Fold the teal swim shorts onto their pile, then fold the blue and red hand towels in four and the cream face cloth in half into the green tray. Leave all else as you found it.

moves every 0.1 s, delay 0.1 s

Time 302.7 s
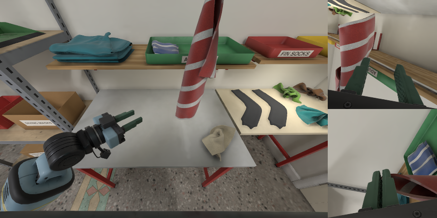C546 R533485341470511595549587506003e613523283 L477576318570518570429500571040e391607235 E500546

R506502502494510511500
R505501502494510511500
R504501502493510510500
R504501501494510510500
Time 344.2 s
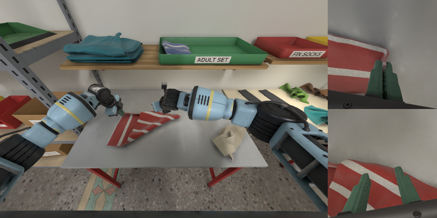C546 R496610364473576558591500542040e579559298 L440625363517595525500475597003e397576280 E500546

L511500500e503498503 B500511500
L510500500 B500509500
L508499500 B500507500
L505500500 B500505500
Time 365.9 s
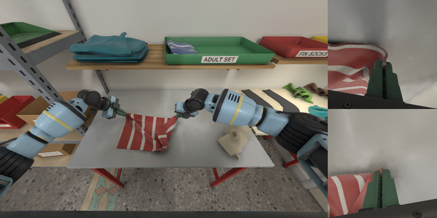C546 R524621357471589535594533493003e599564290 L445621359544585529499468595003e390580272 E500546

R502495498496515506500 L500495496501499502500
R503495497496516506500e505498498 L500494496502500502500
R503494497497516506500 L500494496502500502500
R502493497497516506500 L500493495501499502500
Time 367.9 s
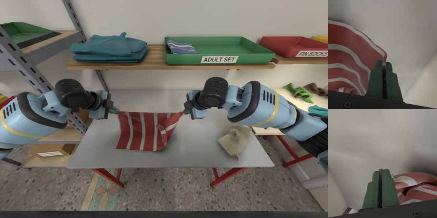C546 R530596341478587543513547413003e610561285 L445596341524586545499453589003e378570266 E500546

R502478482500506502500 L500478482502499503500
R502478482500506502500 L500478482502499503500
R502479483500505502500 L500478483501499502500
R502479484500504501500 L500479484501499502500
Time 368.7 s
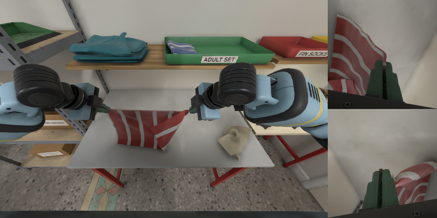C546 R531577326479586547500548412003e613554284 L445577326517585549500450587003e374562265 E500546

R501482487501500500500 L500482487
R501483489501500500500 L500482489
R500483491501500500500e501487501 L500482491
R500482493 L500482493
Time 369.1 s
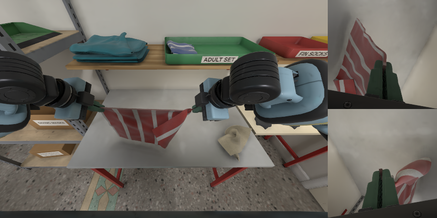C546 R531569320479585548500550413003e614550285 L445569320517585549500450587003e373558265 E500546

R500482494 L501482494
R500482495 L500483495
R500483496 L500482497
R500484497 L500484498
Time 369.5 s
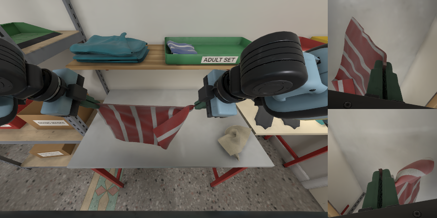C546 R531562318479585549500550414003e613545285 L445562317517585549500450587003e374555267 E500546

R500491499 L500490499
R500497500
L500500500
hold
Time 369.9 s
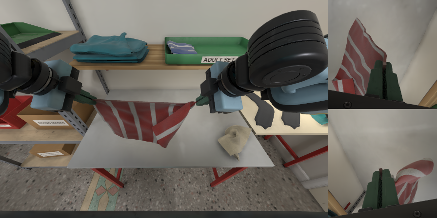C546 R531557317479585549500550413003e612543286 L445557317517585549500450587003e375553269 E500546

hold
hold
hold
hold
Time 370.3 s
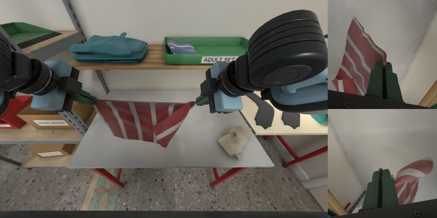C546 R531557317479585549500550413003e612543286 L445558317517585549500450587003e375553269 E500546

hold
hold
hold
hold
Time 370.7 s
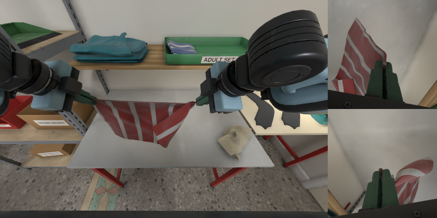C546 R531557317479585549500550413003e612543286 L445558317517585549500450587003e375553269 E500546

hold
hold
hold
hold
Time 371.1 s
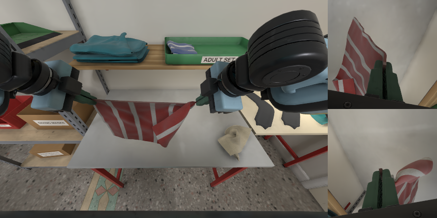C546 R531557317479585549500550413003e612543286 L445558317517585549500450587003e375553269 E500546

hold
hold
hold
hold
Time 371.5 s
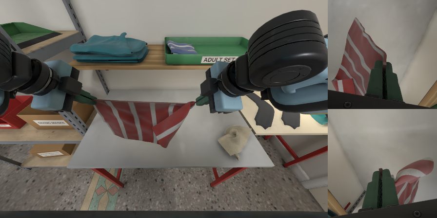C546 R531557317479585549500550413003e612543286 L445558317517585549500450587003e375553269 E500546

hold
hold
hold
hold
R500505495498500500500 L500505495499500500500
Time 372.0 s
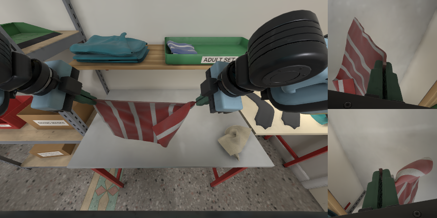C546 R531557317479585549500550413003e612543286 L445558317517585549500450587003e375553269 E500546

R500511489497500500500 L500511489498500500500
R500514488496500500500 L500514488498500500500
R500515489496500500500 L499515490498500500500
R500517493496500500500 L499517493497500500500
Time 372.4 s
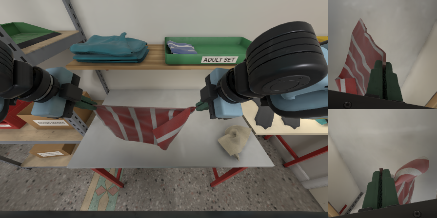C546 R531561313479586546500547412003e613545286 L445561313517587547500452588003e373554267 E500546

R500519496496500500500 L500519496497500500500
R500521499 L500520499497500500500
R501522500 L500522500497500500500
R501520503 L500521503498500500500
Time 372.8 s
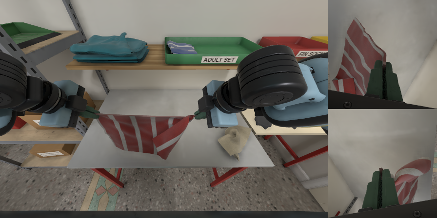C546 R531570311479589541500542409003e614549285 L445570311517589543500456590003e372557264 E500546

R500519507 L500519507498500500500
R500518514 L499518514497500500500
R500517520 L500517520497500500500
R500517522500499499500 L500517522497500500500
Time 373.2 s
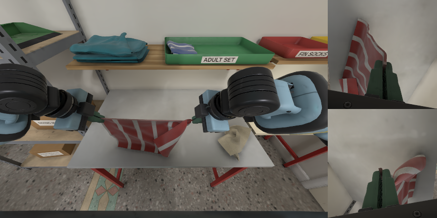C546 R531578315479589541500542409003e615554283 L445578315517590539500460592003e372561263 E500546

R500517522501496498500 L500517521498500500500
R500517521502493497500 L500517521498500500500
R500517521502492496500 L500517521
R500517521502491495500 L500517522499500500500
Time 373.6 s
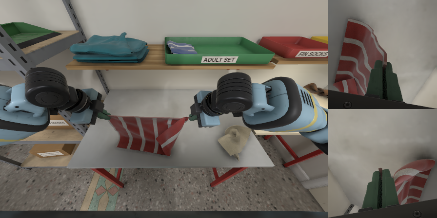C546 R531586324479589541507543410003e614558283 L445586324517592536500464593003e376565266 E500546

R500518521502490495500 L499518522499500500500
R500517521502489494500 L499517521499500500500
R499517520502487493500 L500517520498500500500e507503507
R499516520503486493500 L500517519
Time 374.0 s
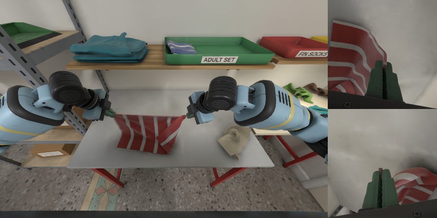C546 R531593334480589540523544413003e612560284 L445593334518592534500465594003e379568268 E500546

R499517519503485492500 L500517519499500500500
R499517518503484492500e493498505 L500517518
R499516518503484492500 L500516518499499500500
R499515517503484492500 L500515517498500500500
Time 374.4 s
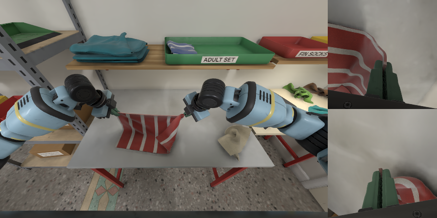C546 R530601342481590539547543423003e608560286 L445601342518593532500467595003e383570271 E500546

R499515516503484492500 L500515516
R500514515503484492500 L500514515499500500500
R499513514503484492500 L500514514
R499512513503485492500 L500513513499500500500
